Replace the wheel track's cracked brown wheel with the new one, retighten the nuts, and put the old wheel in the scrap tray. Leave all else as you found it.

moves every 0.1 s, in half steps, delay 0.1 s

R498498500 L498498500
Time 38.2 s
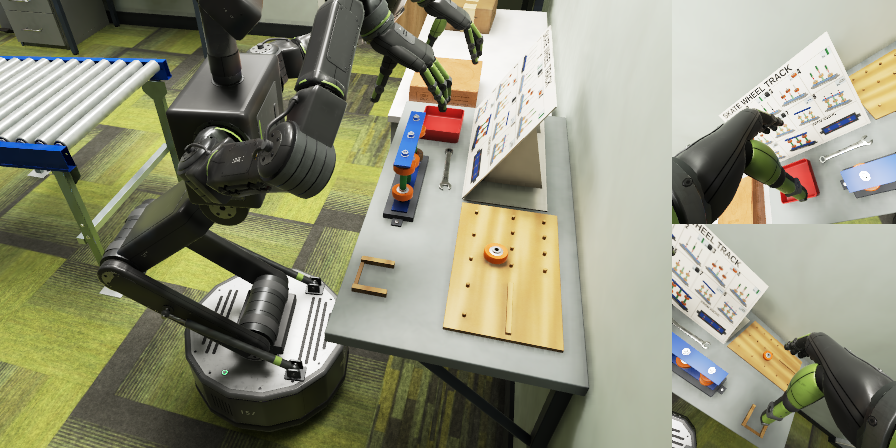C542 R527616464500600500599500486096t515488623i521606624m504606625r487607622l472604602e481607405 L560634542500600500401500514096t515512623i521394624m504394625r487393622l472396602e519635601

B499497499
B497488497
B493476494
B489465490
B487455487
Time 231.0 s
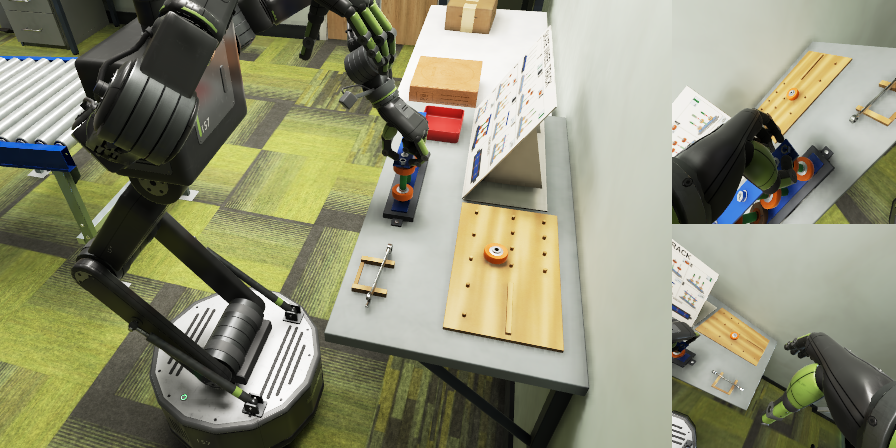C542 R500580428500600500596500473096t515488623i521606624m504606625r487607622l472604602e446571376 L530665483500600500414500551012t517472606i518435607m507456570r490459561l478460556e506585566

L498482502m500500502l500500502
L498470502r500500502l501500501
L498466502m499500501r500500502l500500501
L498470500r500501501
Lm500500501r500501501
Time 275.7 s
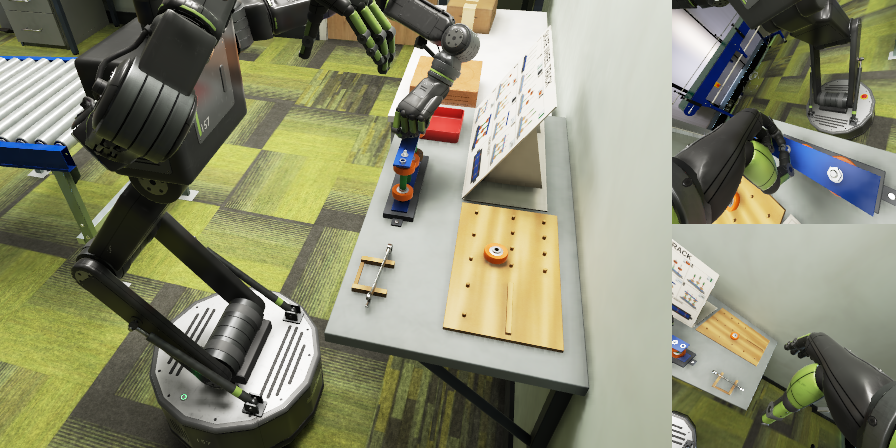C542 R500580428500600500596500473096t515488623i521606624m504606625r487607622l472604602e446571376 L536664506501600501576499565001t517465605i518442607m507456566r491460559l479461553e508603569

L504496503498388500500e446484584
L499496504498392500500
L495496503498406498500t502497499i501504498m500498499r499499499l500499499
L495496503498422498500t502498500i501503499e466472533
L494496501498430498500t503499499m500499500r499498500
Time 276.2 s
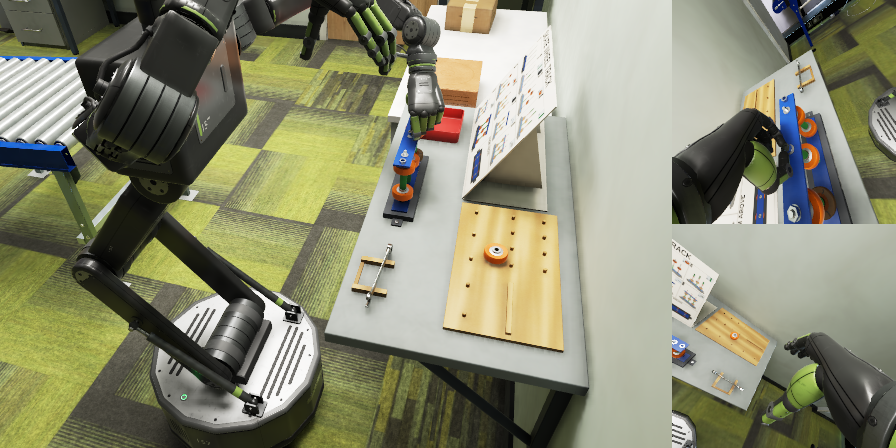C542 R500580428500600500596500473096t515488623i521606624m504606625r487607622l472604602e446570376 L538664507500600501490499600001t516465606i519443607m507455563r490459557l478459552e496599589

L494496501498434500500t502500499i500502499m500501502l500500501
L492498501500438500500t502500500i500501500m500501503r500499502e489476502
L492498499502440498500t502501500m500501504r500500503l501501502e495498505
L492498497502440498500m500500504r500501503l501501503e501518506
L492498497500434498500i499500500m500500504r500501503l501501503e510536500
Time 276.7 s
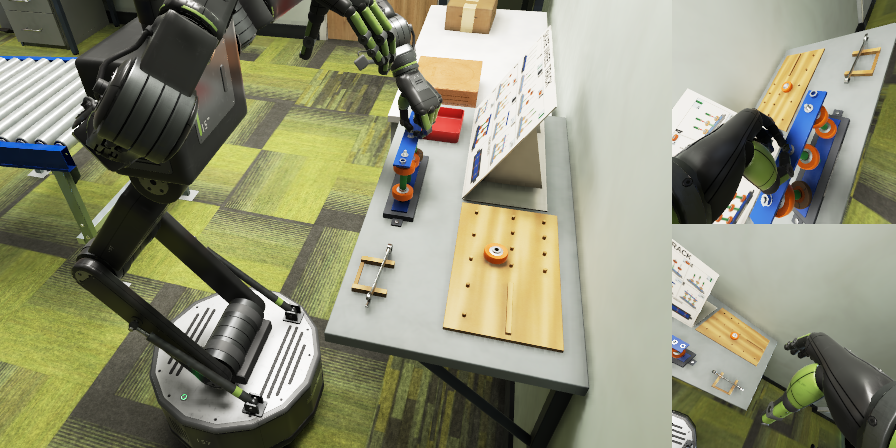C542 R500580429500600500596500473096t515488623i521606624m504606625r487607622l472604602e446570376 L538664508500600500436500576001t516466606i519444608m507456566r490458559l479460553e491593592

L494498497500422498500e520532489
L496498497500412498500t502498499i500502499
L495498495502400498500t503497498i501503498m500500499r500500499l500499499
L495496495502390498500t503496498i501504498m500500497r500499497l500499498
L497496495502384498500t503497498e563488399
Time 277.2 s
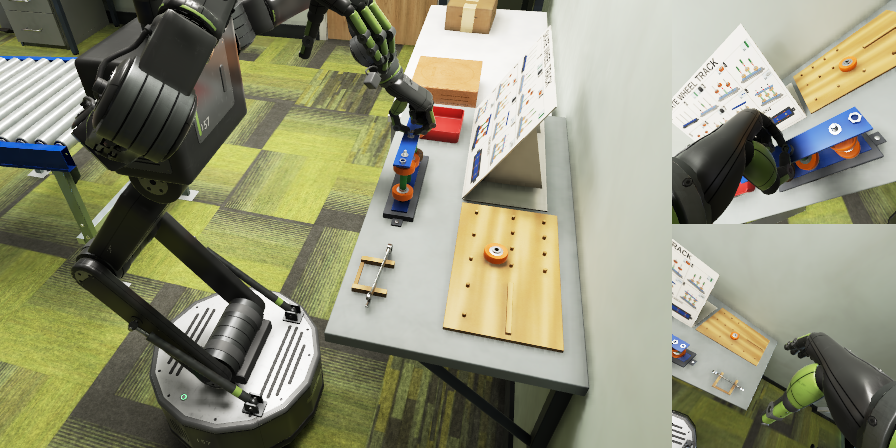C542 R500580429500600500596500473096t515488623i521606624m504606625r487607622l472604602e446571376 L537664509499600499400499506002t516466606i519443607m507456569r490459561l479460555e498598586

L497494493502384498500i500502499m500500497r500499497l500499498
L499490494502384498500t504498499e546490394
L499486492502384498500t505499499i499500500r500500499e530460393
L501480492504382499500t505500499m499500501r500501502l501501501e516438393
L501476492504386499500t504500499i500500501m499500503r500501503l501501502e505442410
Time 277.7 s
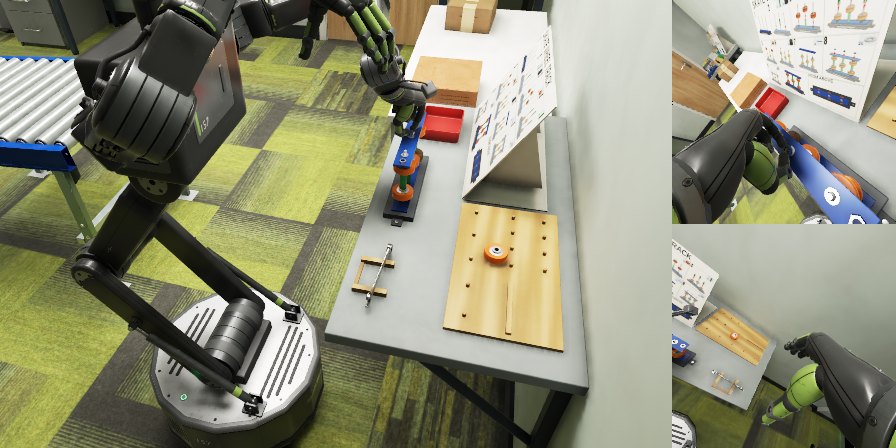C542 R500580429500600500596500473096t515488623i521606624m504606625r487607622l472604602e446571376 L535663509500600499448499415002t515467608i519444607m507456565r490458558l478459552e510594561

L503476494502426498500m500500504r500501503l501501503e501466447
L498490502502472502500t500497500i500498500m500500506r500501505l500501505e501492482
Lr500501505e501500496
L497498504500502500500m500499503r500501504l500501504
L498496500498502498500m500500502r500500502l500500502
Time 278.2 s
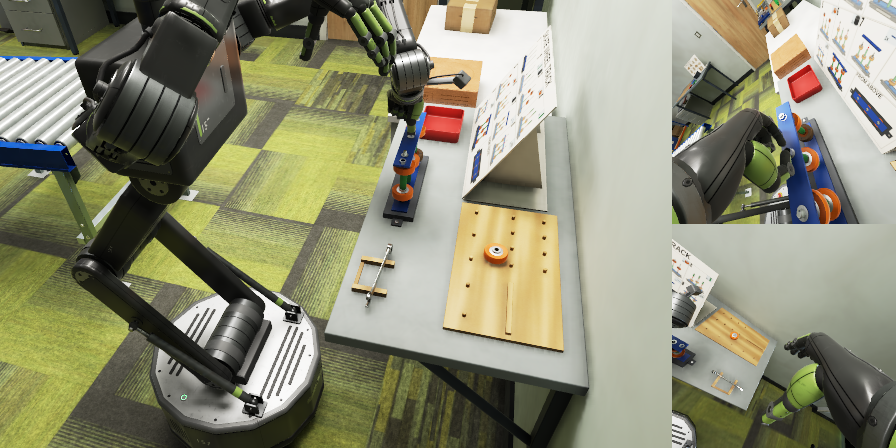C542 R500580428500600500596500473096t515488623i521606624m504606625r487607622l472604602e446570376 L536660508500600500490500401001t518464607i519442608m506456572r490460564l478461558e511586549

Lm500500502r500500501
hold
hold
L500500502502500500500t500507501i499494500
L500504502502506502500
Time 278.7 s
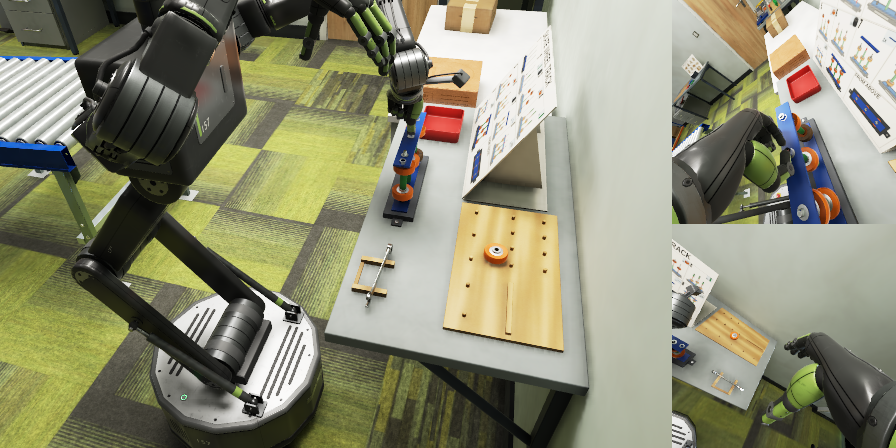C542 R500580428500600500596500473096t515488623i521606624m504606625r487607622l472604602e446570376 L536660508501600500489500401001t518464607i518441608m506456574r490460566l478461560e511586549

L500504502502542502500
L500504502500582500500t500502499
L500502502500602500500e483482554
L500500502500604500500
L500500502500604500500
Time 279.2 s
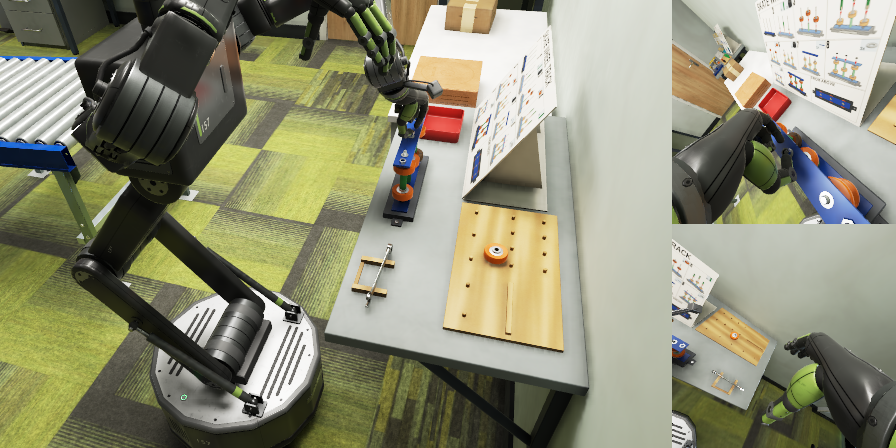C542 R500580428500600500596500473096t515488623i521606624m504606625r487607622l472604602e446570376 L536662508500600501434501425010t518471607i518435608m506456574r490460566l478461560e509584556

L502502500500604502500e467504590
L502502498498604502500e461522599
L500500498498604500500
L500500500498604500500
L500502500498600500500
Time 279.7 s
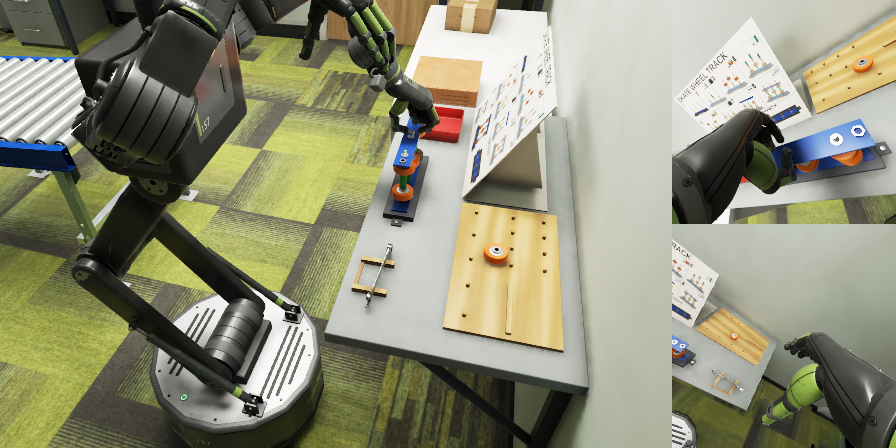C542 R500580428500600500596500473096t515488623i521606624m504606625r487607622l472604602e446570376 L537662507499600501401499513010t518471606i518435608m506456574r490460566l478461560e500587579

L500500498498586500500
L500500498500574500500
L500500498500568502500
L500500498498566502500e494518513
L500498498498564500500e500540512
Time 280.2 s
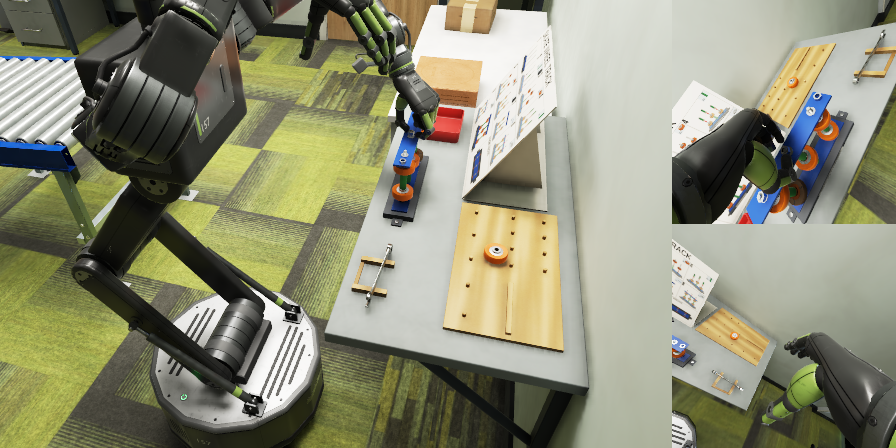C542 R500580428500600500596500473096t515488623i521606624m504606625r487607622l472604602e446571376 L537663507499600502436498577010t518471606i518435608m506456574r490460566l478461560e492592591

L500498498498564500500e507550505
L498500498500568500500e515556496
L496500497500576500500e525558482
L496502497500578500500
L496500497498550500500
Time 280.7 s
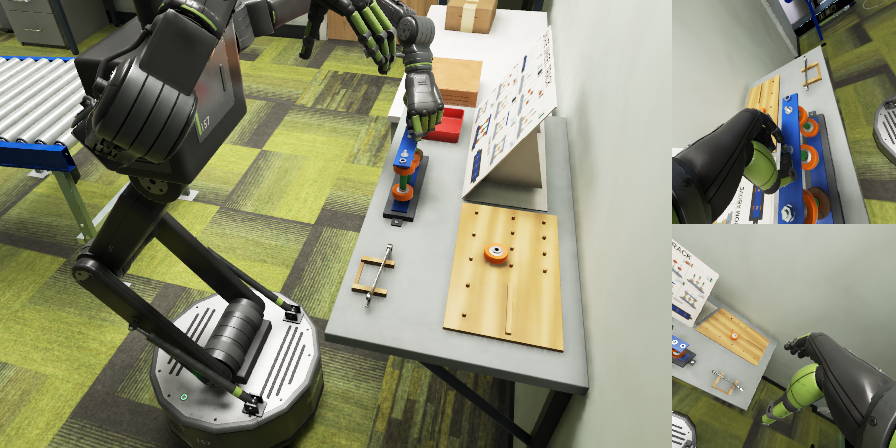C542 R500580428500600500596500473096t515488623i521606624m504606625r487607622l472604602e446570376 L537664507500600501495499600010t518471606i518435608m506456574r490460566l478461560e495605591

L496498497498518500500
hold
hold
L498498502
L500500502t500495500i501505500
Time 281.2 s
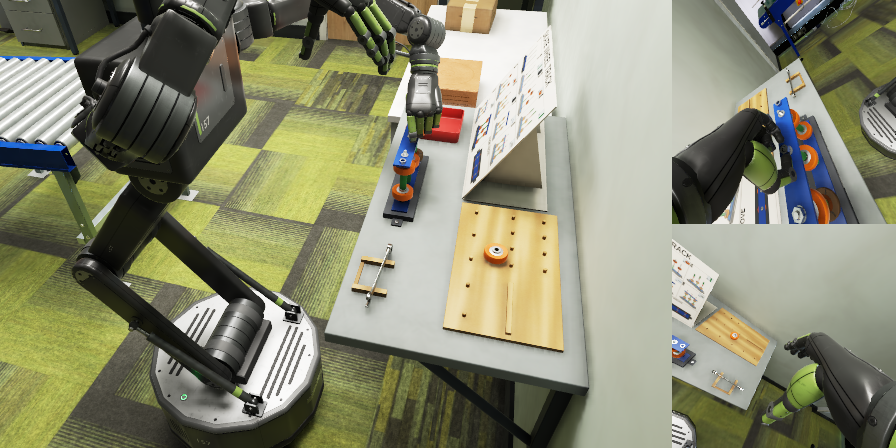C542 R500580428500600500596500473096t515488623i521606624m504606625r487607622l472604602e446570376 L537664506500600500510500599010t518471606i518435608m506456574r490460566l478461560e497608589

hold
Li501505500
Lt500501500i500501500
Lt500500499i500502499m500500499r500500499l501500499
Lt500498498i500504497m500500497r500500497l501500497
L498498498500494498500t501494497i501507497
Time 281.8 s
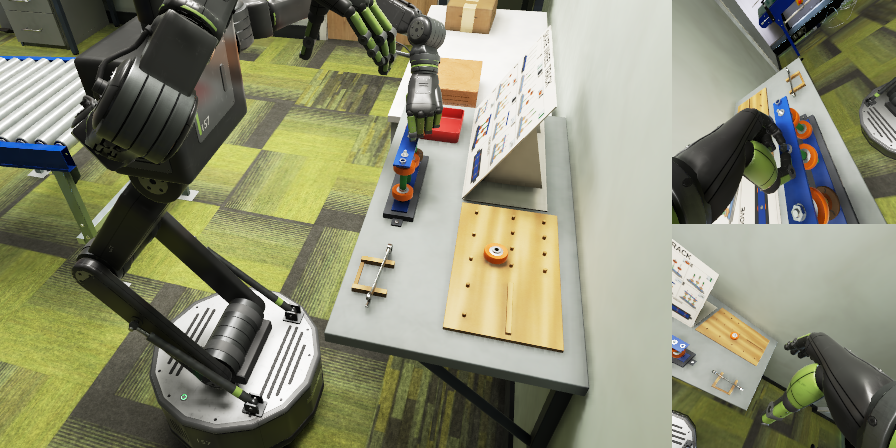C542 R500580428500600500596500473096t515488623i521606624m504606625r487607622l472604602e446570376 L537664507500600500510500599004t518468606i518441608m506456573r490460565l479461559e497608589

L498496500502466498500m500500497r500500497l501500497
L498496502500434500500t500494498m500500497r500500497l501500498
L498496502500422500500i501505498m500500497l500500498e473474526
L498496502500424498500t501494498m500500497r500500497l500500498
L498496502500426498500m500500497l500500498
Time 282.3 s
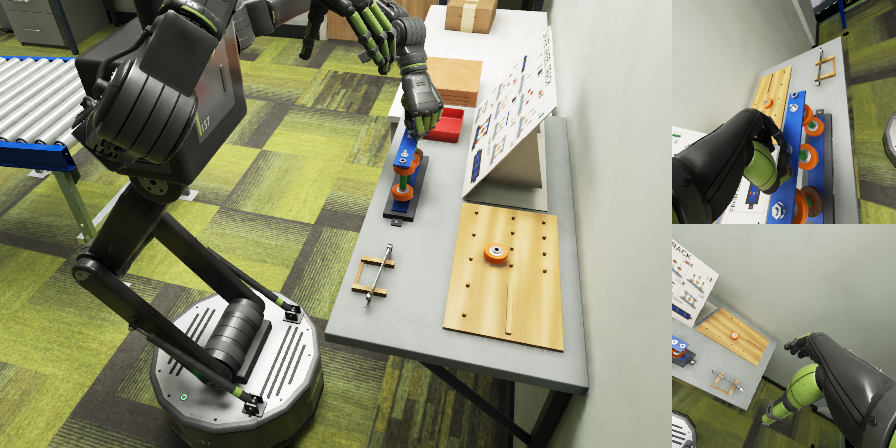C542 R500580428500600500596500473096t515488623i521606624m504606625r487607622l472604602e446570376 L538664507500600501464499593002t516466606i519443607m506456568r490460561l479461555e493605593

L494496499500426500500m500500497r500499497l500499498e497506506
L494496499500424500500t502496498i500503498m500500497l500499498
L494496499500420500500t503497499i500502500
L494496497500412498500t503499499i500501500r499499499l500499499
L493498495500404498500m500500501r499499500l500499500
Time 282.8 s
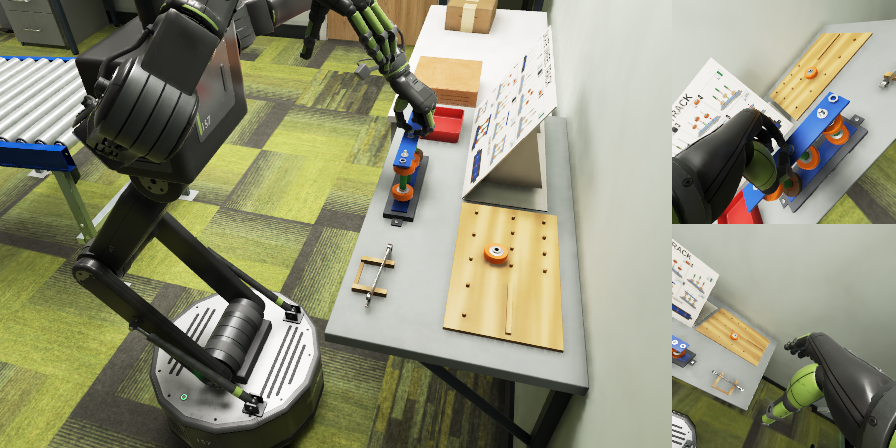C542 R500580429500600500596500473096t515488623i521606624m504606625r487607622l472604602e446570376 L538664509499600501412499547000t515465606i519444607m507456564r490459558l479460552e493604593

L493498493500400498500t504500500i500499500m500500502r500499502l500500502e556488428
L495498491502400500500m500500504r500500503
L497496493502398500500t502500500m500500504r500500503l501501503
L497494493502396500500r500501503e548490403
L497492495502390500500t503498498i500502499e540456395
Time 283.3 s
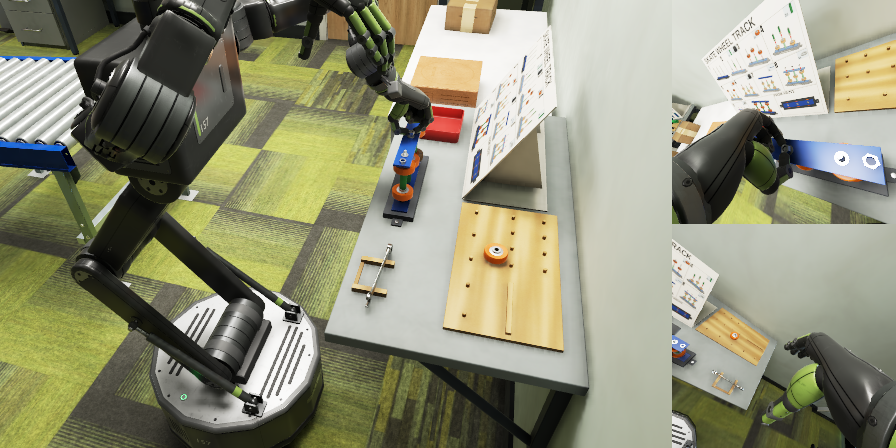C542 R500580428500600500596500473096t515488623i521606624m504606625r487607622l472604602e446571376 L536664509500600499409500458002t515467607i519442608m507456568r490459560l479460555e505603576

L496486497504384503500t503497498r500500499e526426393
L496482499504382503500t502496497i500503498m500500498l500500499e511416394
L496482499504392501500t502495497i501504498m500500497r500499497l500500498e500430411
L496486499502434500500i501505498e497460447
L496492501t499499501i499498501m500500507r500501505l500501505e499488482
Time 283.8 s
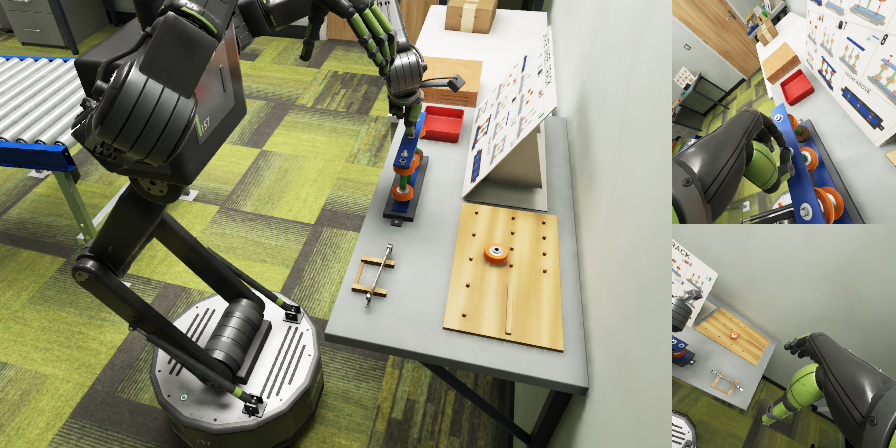C542 R500580428500600500596500473096t515488623i521606624m504606625r487607622l472604602e446570376 L536661507501600501486501401000t518463605i519445606m507456566r490459559l479460554e511587550

hold
L498498502500502500500t499502502
Lr500500502
L498500500500500500500
Lr500500501
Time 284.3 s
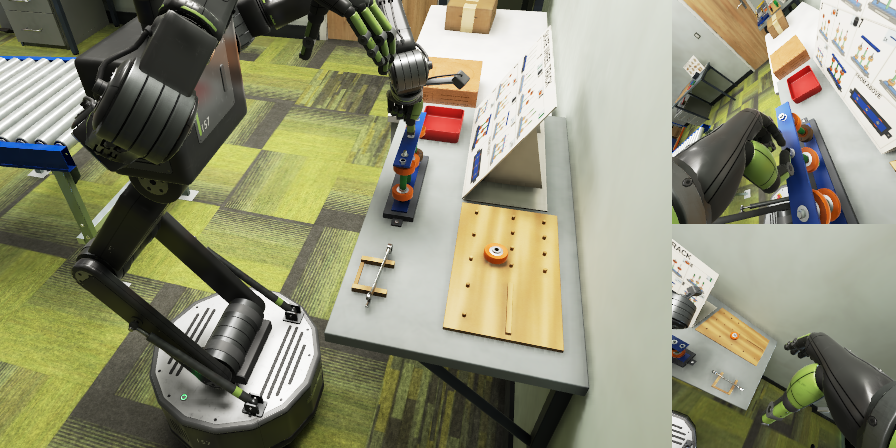C542 R500580428500600500596500473096t515488623i521606624m504606625r487607622l472604602e446570376 L536660508501600501489501401000t517464606i518442608m507456574r490460565l478461559e510585548

hold
Lt500507500i499493500
L498502502
L498504502498516500500
L499502504498556500500
L499500504500590500500e485482542
